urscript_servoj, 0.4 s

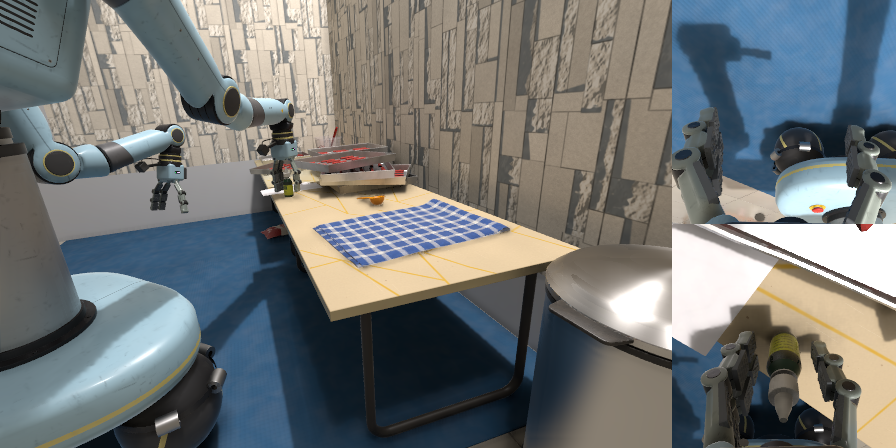R joints 65 -18 47 -13 -89 12, 670 -64 358, 0 1 -100, 0 -100 -1, 52. L joints 32 0 93 0 -114 0, 465 241 319, -24 0 -97, 0 -100 0, 104. Torso joints 50. Camera -158 -704 582, 82 47 -32, 48 -88 -7
servoj([1.1288, -0.3066, 0.8271, -0.2237, -1.5560, 0.2026]) # right
rq_move(127) # right
servoj([0.5609, 0.0011, 1.6146, 0.0025, -1.9976, 0.0007]) # left
rq_move(0) # left
set_torso([0.050])

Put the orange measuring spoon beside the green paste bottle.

servoj([1.1135, -0.3278, 1.0146, -0.2450, -1.7252, 0.1632]) # right
